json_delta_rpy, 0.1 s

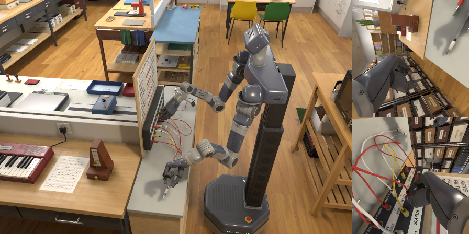R 557 41 169, 71 -1 -71, 2 100 0, 0, tips 15 36 124, 16 59 126, 7 43 70, -9 40 62, -21 39 55. L 446 563 189, 26 66 -71, -93 36 0, 13, tips 15 -27 125, 16 -67 125, 6 -44 74, -10 -40 66, -21 -39 60. Base. Camera 316 1390 1222, 9 -79 -61, -99 -11 -1

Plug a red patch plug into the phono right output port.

{"right": {"position": {"x": 1.0, "y": 0.0, "z": 0.1}, "middle": {"middle_x": 0.0, "middle_y": 0.1, "middle_z": -1.8}, "ring": {"ring_x": 0.1, "ring_y": 0.0, "ring_z": -1.8}}, "left": {"grip": 0.14}}
